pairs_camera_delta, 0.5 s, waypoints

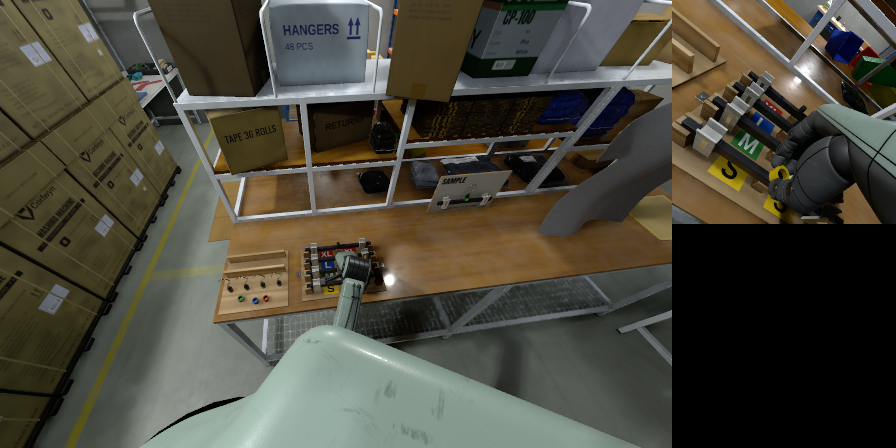R 31 206 901, 3 70 71, -13 -70 70, 13, tips 20 38 148, 31 69 150, 9 71 149, -13 52 68. Base. Head -69 49. Camera 911, 0 -66 -75

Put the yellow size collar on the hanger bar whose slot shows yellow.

position x=+0 y=+5 z=+4 rotation rx=+4.8 ry=+2.8 rz=-2.4 grip=-13 thumb thumb_x=+0 thumb_y=+13 thumb_z=-3 index index_x=-1 index_y=-5 index_z=-2 middle middle_x=-1 middle_y=-7 middle_z=-3 ring ring_x=+0 ring_y=+0 ring_z=+0 | base forward=+0 left=+0 turn_left=+0.0
